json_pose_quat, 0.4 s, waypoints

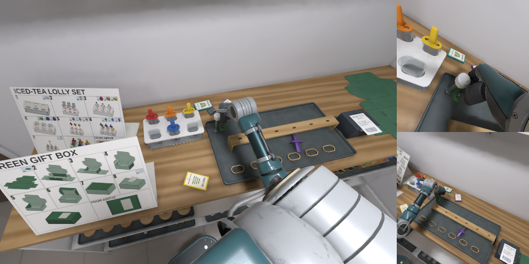R 468 -414 964, 5 9 -100, 89 -47 0, 4, tips 15 33 124, 16 60 125, 6 44 67, -10 40 59, -21 39 54. Base. Head -34 54. Camera 112 -46 1589, 48 -33 -82, -57 -82 0
{"arm": {"position": [0.468, -0.414, 0.964], "rotation": [0.024, -0.855, -0.517, -0.043], "gripper": 0.004, "thumb": [0.015, 0.033, 0.124], "index": [0.016, 0.060, 0.125], "middle": [0.006, 0.044, 0.067], "ring": [-0.010, 0.040, 0.059], "little": [-0.021, 0.039, 0.054]}, "base": [0.000, 0.000, 0.000], "head": [-0.601, 0.950]}

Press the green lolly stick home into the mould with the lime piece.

{"arm": {"position": [0.463, -0.429, 0.974], "gripper": 0.000, "thumb": [0.017, 0.051, 0.118], "index": [0.019, 0.043, 0.119], "middle": [0.006, 0.044, 0.064], "ring": [-0.010, 0.041, 0.057], "little": [-0.021, 0.040, 0.052]}}
